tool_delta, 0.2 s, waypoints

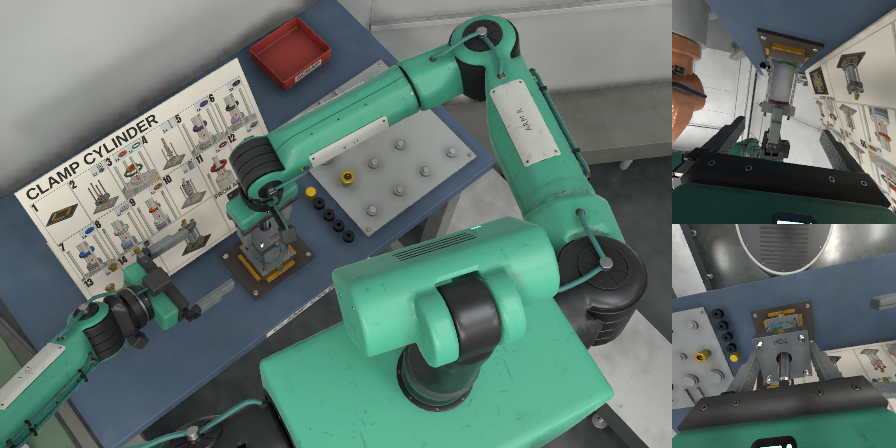R -70 1310 606, 1 100 0, -78 1 -63, 69. L -167 1298 536, 72 21 66, -67 0 74, 110. Base. Camera 1436, 4 91 42, 100 -4 0

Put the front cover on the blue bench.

R500500496500500500490 B500500500
